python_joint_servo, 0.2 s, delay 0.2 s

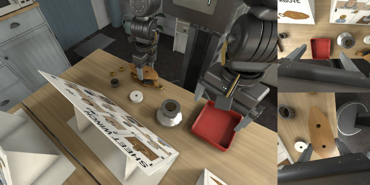R joints 108 -5 -115 101 -61 13 -86, 450 14 67, 0 0 -100, -98 -18 0, 73. L joints 123 43 -119 101 -80 22 139, 519 354 191, 0 0 -100, -9 -100 0, 110. Torso joints 722. Base. Camera 795 387 546, -39 -50 -78, -73 68 -8
right.servo_j([1.889, -0.081, -2.001, 1.757, -1.067, 0.227, -1.496])
right.gripper.move(0.073)
left.servo_j([2.151, 0.745, -2.082, 1.768, -1.395, 0.388, 2.430])
left.gripper.move(0.110)
torso.move(0.722)
base.move(0.000, 0.000, 0.000)

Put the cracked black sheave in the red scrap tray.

right.servo_j([1.942, 0.019, -1.992, 1.837, -1.078, 0.251, -1.521])
right.gripper.move(0.063)
left.servo_j([2.160, 0.672, -2.111, 1.864, -1.299, 0.389, 2.436])
torso.move(0.723)
